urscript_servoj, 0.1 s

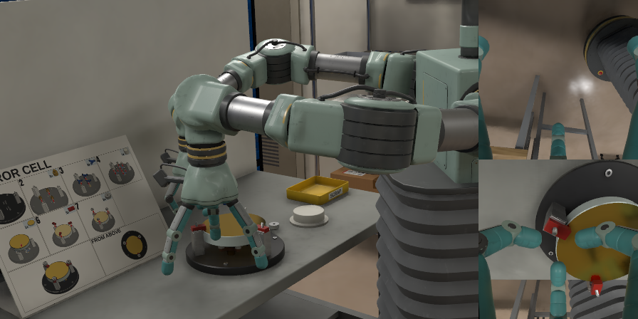R joints 100 25 -112 77 -103 89 5, 587 -165 117, 0 0 -100, -95 -31 0, 38, tips 0 -27 133, 23 14 132, -23 14 133. L joints 104 46 -97 90 -118 113 -83, 535 285 213, 0 0 -100, 0 -100 0, 142, tips 0 82 147, 71 -41 147, -71 -41 147. Torso joints 429. Base. Camera 491 1294 647, 0 -96 -27, -100 2 -6
servoj([1.7454, 0.4440, -1.9576, 1.3498, -1.8006, 1.5481, 0.0804]) # right
rq_move(187) # right
set_thumb([0.000, -0.027, 0.133]) # right
set_index([0.023, 0.014, 0.132]) # right
set_middle([-0.023, 0.014, 0.133]) # right
servoj([1.8079, 0.7971, -1.6956, 1.5771, -2.0538, 1.9711, -1.4437]) # left
rq_move(0) # left
set_thumb([0.000, 0.082, 0.147]) # left
set_index([0.071, -0.041, 0.147]) # left
set_middle([-0.071, -0.041, 0.147]) # left
set_torso([0.429])
set_base([0.000, 0.000, 0.0000])

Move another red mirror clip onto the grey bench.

servoj([1.7335, 0.4426, -1.9587, 1.3435, -1.8040, 1.5383, 0.0814]) # right
rq_move(186) # right
set_middle([-0.024, 0.014, 0.133]) # right
set_base([0.000, 0.000, 0.0002])
